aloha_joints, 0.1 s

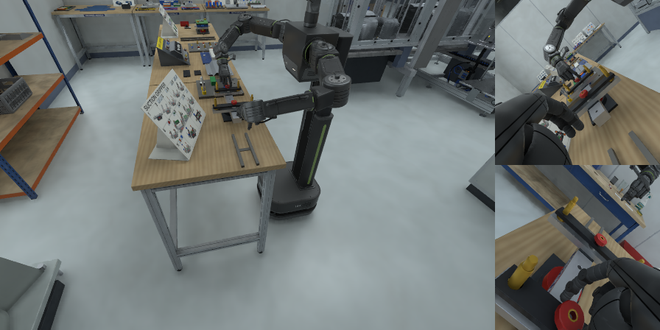R joints 96 56 -113 108 121 -46 -56, 445 -151 1012, -2 2 -100, 0 100 2, 9, tips -3 24 105, 28 54 105, 5 38 58, -9 35 52, -18 34 48. L joints 82 77 -91 82 147 -81 -95, 445 355 1070, 0 -34 -94, 0 94 -34, 52, tips 13 -7 105, 20 -71 106, 6 -72 105, -9 -34 55, -18 -33 50. Torso joints 806. Base. Camera 655 1177 1595, -19 -71 -67, -97 23 2
[1.423, 1.344, -1.583, 1.435, 2.566, -1.406, -1.650, 0.64, 0.013, -0.007, 0.105, 0.020, -0.071, 0.106, 0.006, -0.072, 0.105, -0.009, -0.034, 0.055, -0.018, -0.033, 0.050, 1.680, 0.986, -1.964, 1.891, 2.108, -0.808, -0.971, 0.11, -0.003, 0.024, 0.105, 0.028, 0.054, 0.105, 0.005, 0.038, 0.058, -0.009, 0.035, 0.052, -0.018, 0.034, 0.048, 0.806, 0.000, 0.000, 0.000]

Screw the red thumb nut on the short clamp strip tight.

[1.423, 1.344, -1.583, 1.435, 2.566, -1.406, -1.651, 0.65, 0.013, -0.007, 0.105, 0.020, -0.072, 0.106, 0.006, -0.072, 0.105, -0.009, -0.034, 0.056, -0.017, -0.033, 0.050, 1.680, 0.986, -1.964, 1.891, 2.108, -0.808, -0.971, 0.00, 0.006, 0.033, 0.104, 0.022, 0.044, 0.103, 0.005, 0.038, 0.057, -0.009, 0.035, 0.052, -0.018, 0.034, 0.047, 0.806, 0.000, 0.000, 0.000]
